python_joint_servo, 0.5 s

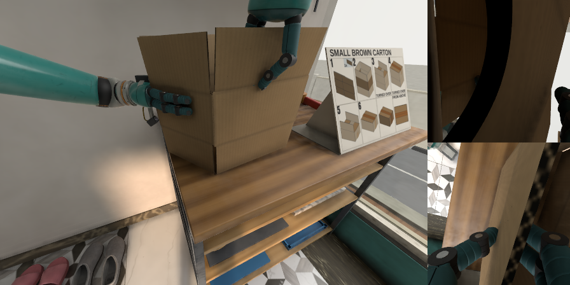R joints 92 50 -66 96 91 -91 25, 490 -107 210, 7 5 -100, 76 65 9, 0, tips 0 -8 145, 12 10 147, -12 4 145. L joints 76 34 -86 39 10 80 -26, 556 24 166, -16 -99 0, 99 -16 1, 126, tips 0 75 146, 12 -77 145, -12 -78 145. Torso joints 480. Base. Head -3 32. Camera 198 -5 257, 85 -4 -53, -5 -100 0
right.servo_j([1.604, 0.875, -1.156, 1.673, 1.594, -1.586, 0.432])
right.gripper.move(0.000)
right.move_thumb(0.000, -0.008, 0.145)
right.move_index(0.012, 0.010, 0.147)
right.move_middle(-0.012, 0.004, 0.145)
left.servo_j([1.333, 0.592, -1.510, 0.687, 0.172, 1.391, -0.447])
left.gripper.move(0.126)
left.move_thumb(0.000, 0.075, 0.146)
left.move_index(0.012, -0.077, 0.145)
left.move_middle(-0.012, -0.078, 0.145)
torso.move(0.480)
base.move(0.000, 0.000, 0.000)
head.move(-0.052, 0.558)

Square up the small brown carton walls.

right.servo_j([1.592, 0.894, -1.148, 1.717, 1.601, -1.579, 0.407])
right.move_thumb(0.000, 0.017, 0.130)
right.move_index(0.012, -0.015, 0.134)
right.move_middle(-0.012, -0.010, 0.138)
left.servo_j([1.347, 0.525, -1.507, 0.610, 0.168, 1.420, -0.429])
left.gripper.move(0.122)
left.move_index(0.012, -0.066, 0.150)
left.move_middle(-0.012, -0.064, 0.150)
